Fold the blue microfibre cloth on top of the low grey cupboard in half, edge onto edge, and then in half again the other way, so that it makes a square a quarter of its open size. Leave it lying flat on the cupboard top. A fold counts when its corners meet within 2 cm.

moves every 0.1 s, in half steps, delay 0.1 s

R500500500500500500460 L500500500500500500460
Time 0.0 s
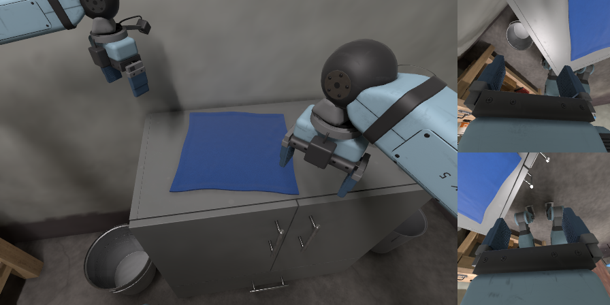C547 R537578312500600500580500441094e590553229 L438573375500600500581500441094e345539340

R484504505500496500460e498486508 L506506506502496500460
R462512512500488500460e491474522 L519516517508488498460
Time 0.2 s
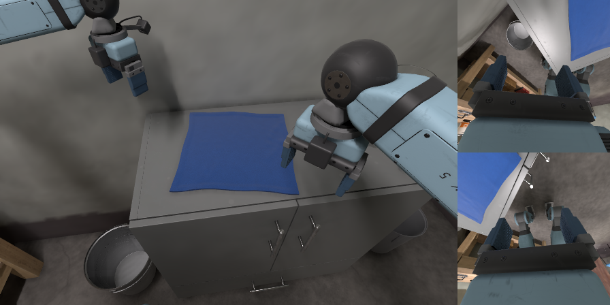C547 R536578312500600500581500441077e590553229 L438573375500600500581500441077e345539340

R439520521500484500464e474486537 L529528527510484496464
R419526525500482500500 L537536534510482496500
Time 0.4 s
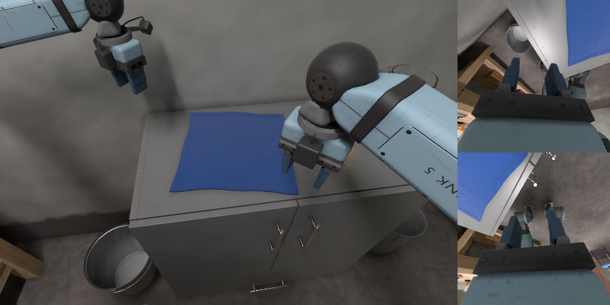C547 R531580313500600500584500445038e589550232 L441576378501600504584501446037e346540341

R411528528500480500500 L542540538512480495500
R409530530500480500500 L542540538514480495500
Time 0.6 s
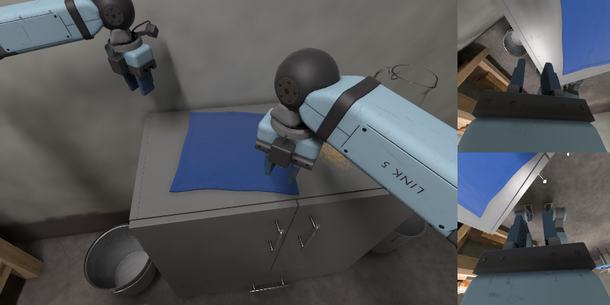C547 R519584317500600500588500453031e581551240 L446581383502600509589502454030e352544343

R409532528500480500500 L542540536514482495500
R411534528500480500500 L542542536512482495500
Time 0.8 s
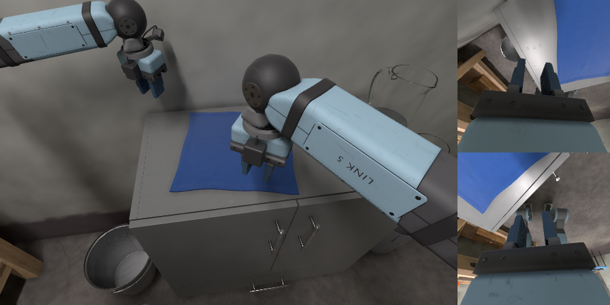C547 R509587320500600499592499460031e574552245 L451586387503599514592503460030e356547344

R413538528502480500500e434518539 L540544536512480495500
R413542526502480502500 L540546536512480495500
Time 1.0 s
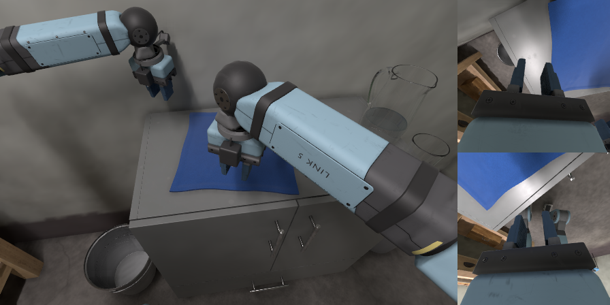C547 R499591324501600500595499468031e566553250 L456591391503598518595503468030e361550346

R415544526500480502500 L537546534514480495500
R417544526500480500500 L537548532514480495500
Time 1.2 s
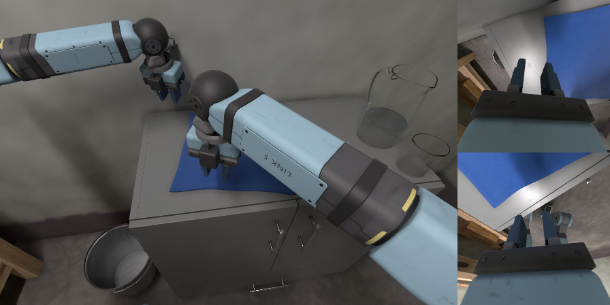C547 R492595326500600500596500473031e562555252 L459594394504598522596502473030e363551346

R415546526502480500500 L537548532512482495500
R417548526502480500500 L535548535512482495500
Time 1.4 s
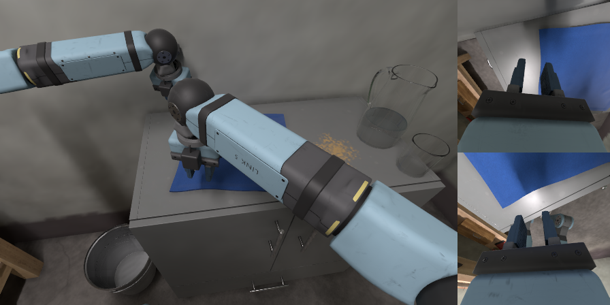C547 R480601329500600500599500483031e550556258 L464601399503596527598502482030e370556347

R427542523500482500500e425516521 L531542531514480495500e538518504
R441534519500484500500 L525534523512482497500
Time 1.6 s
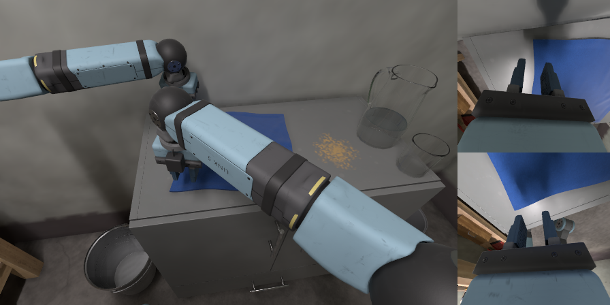C547 R473605332500600500599500489031e545557259 L467605401503595531599501488030e373557347

R462522512502488502500 L517520515508488498500
R486508505
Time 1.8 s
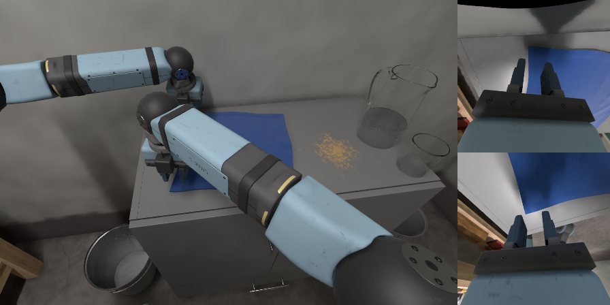C547 R467609333500600499600500494031e538558261 L469609404501594535600501494030e377559347

R498502500 L502500500
R500500500500500500500
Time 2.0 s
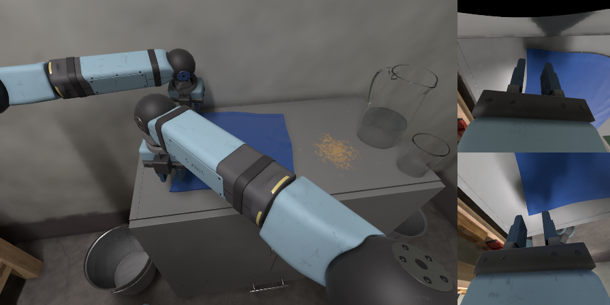C547 R467609334500600500600500495031e536559262 L470609404501593536600500495030e378559347

R500500500
hold
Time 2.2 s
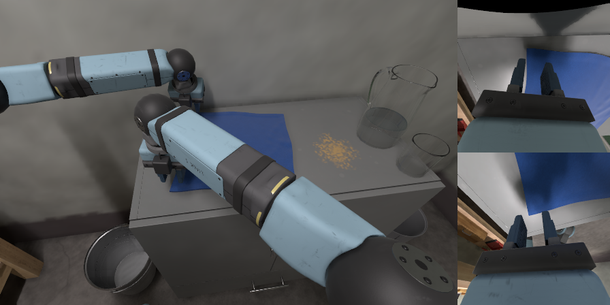C547 R467609334500600500600500495031e536559262 L470609404501593536600500495030e378559347

R500512498 L500512500
R502534498 L500532500
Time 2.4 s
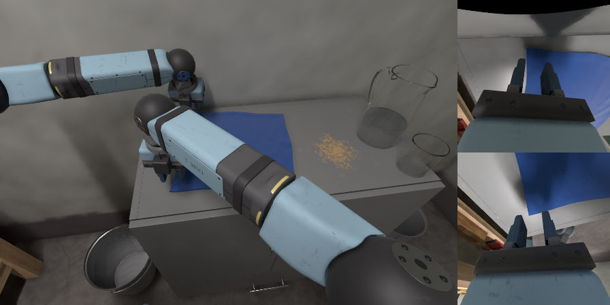C547 R467610334500600500600500495031e536559261 L470610404502593536600500495030e378560347

R502546500 L498542500
R500544502 L498542500
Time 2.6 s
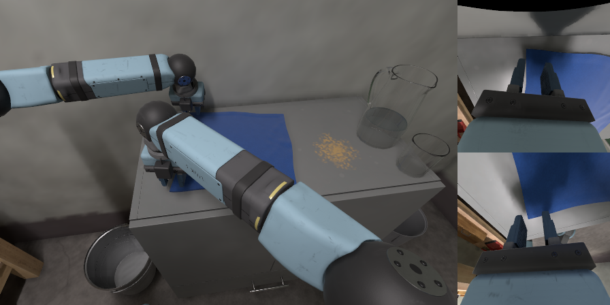C547 R467614333500600500600500495031e536560261 L470613404501593536600500495030e378561347

R500534498500498500500 L500532498
R500522498 L500522498
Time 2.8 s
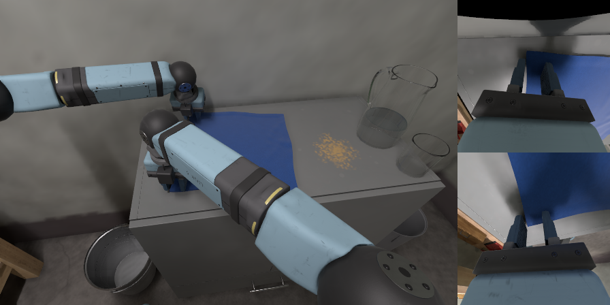C547 R467619334500600500600500496031e535562261 L470618404501593535600500495030e379563346

R500512500 L500512500
L500512500500498500500
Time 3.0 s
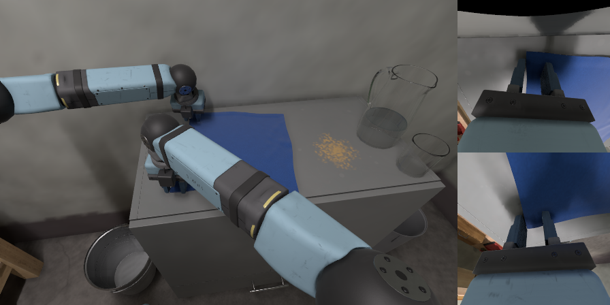C547 R467620333500600500600500496031e534563260 L470619404502593536600500496030e379563346

hold
hold
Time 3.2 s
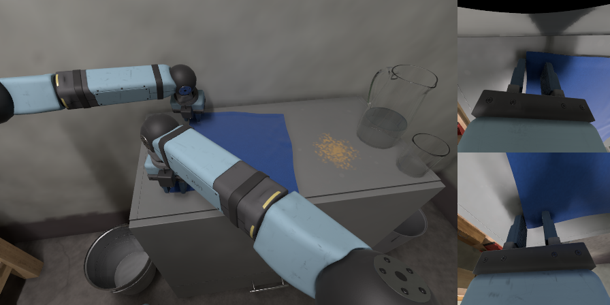C547 R467620333500600500600500496031e534563260 L470619404502593536600499496030e379564346

R500508500498500500495 L500510500500502502495
hold
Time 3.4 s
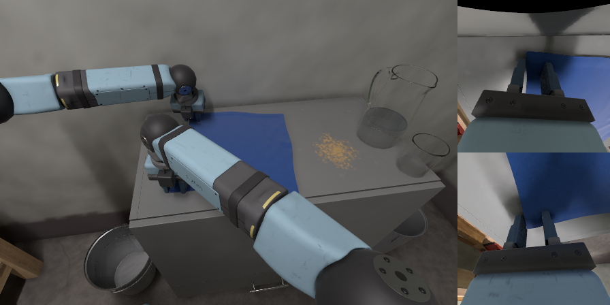C547 R467620333500600500600500496031e534563260 L470619404502593536600499496030e379564346

hold
R500508500500500502495 L498510500498500502495
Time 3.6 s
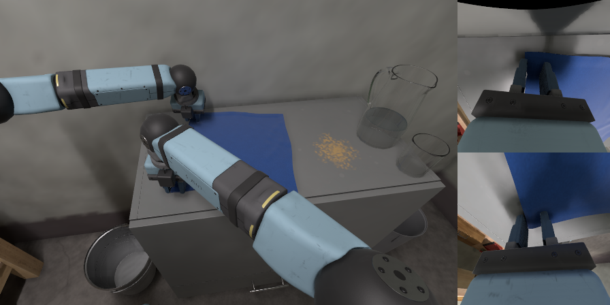C547 R467620333500600500600500496026e534563260 L470619404502593536600500496025e379564346

hold
R500508500498500500495 L498510502500500502495
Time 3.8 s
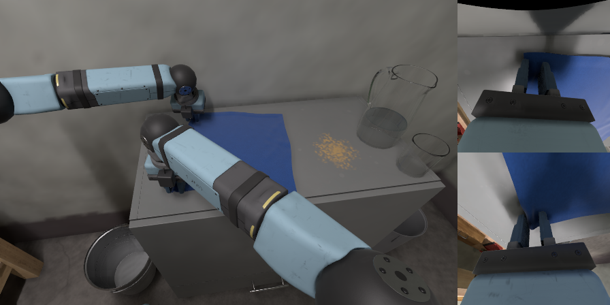C547 R467620333500600501600500496021e534563260 L470619404502593536600500496021e379564346

hold
R500508502500500500495 L498510500500500500495
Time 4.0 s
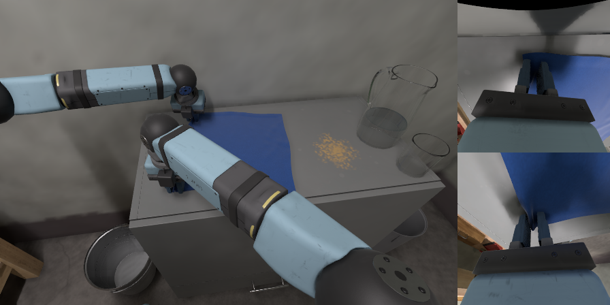C547 R467620333501600500600499496016e534563260 L470619404502593536600500496016e379564346

hold
R500508500498500502497 L498510502500500502497
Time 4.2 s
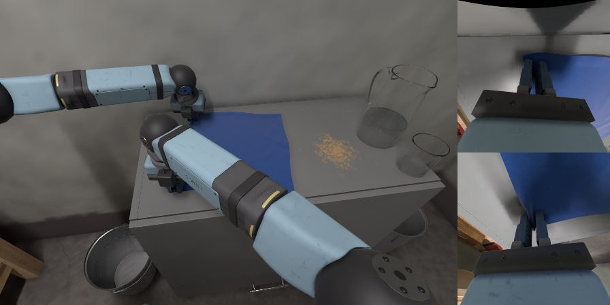C547 R467620333501600501600499496012e534563260 L470619404502593536600499496011e379564345

hold
R502508500500500500497 L498512502500500502497
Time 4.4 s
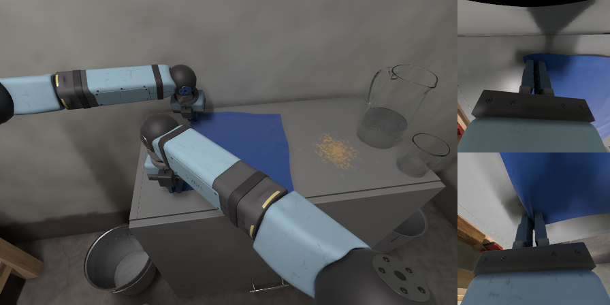C547 R467620333500600500600500496009e534563260 L470619404502593536600500496007e379564346

hold
hold
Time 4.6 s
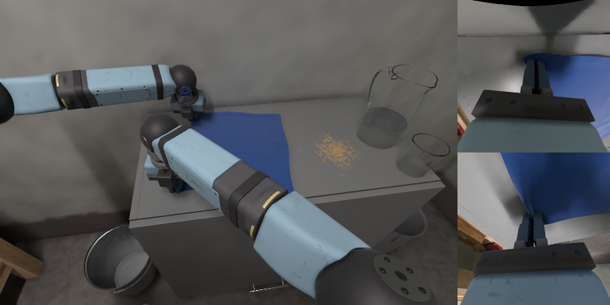C547 R467620333500600501600500496006e534563260 L470619404502593536600500496004e379564346

hold
R502508500498500500497
L498512502498500502505
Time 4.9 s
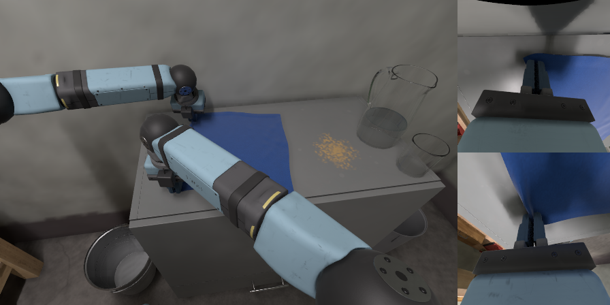C547 R467620333500600501600500496006e534563260 L470619404502593536600500496004e379564346

hold
hold
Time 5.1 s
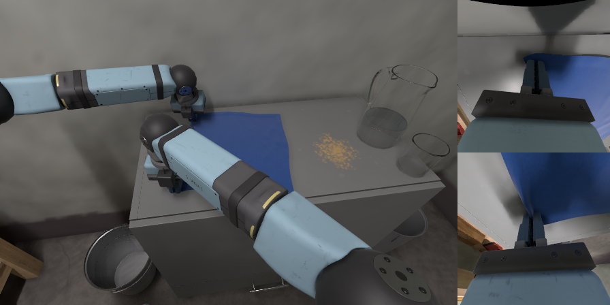C547 R467620333500600501600500497005e534563260 L470619404502593536600500496004e379564346

hold
R502508502498500500505
hold
